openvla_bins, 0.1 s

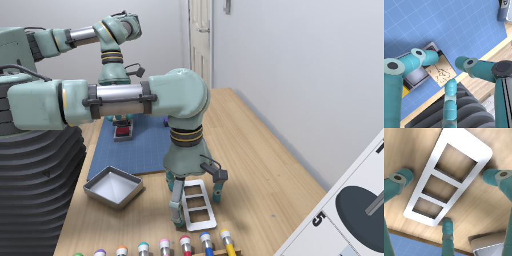R -6 153 562, 3 88 47, -99 10 -14, 99, tips 0 -58 147, 49 29 147, -51 29 147. L -212 -35 772, 10 99 7, 14 6 -99, 32, tips 0 19 143, 24 -9 146, -25 -10 145. Base. Camera 412, -3 -88 -47

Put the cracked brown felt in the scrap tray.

128 128 128 128 128 128 177 128 128 128 128 128 128 128 128 128 131 138 110 128 128 128 30 128 128 128 128 128 128 128 128 128 128 128 128
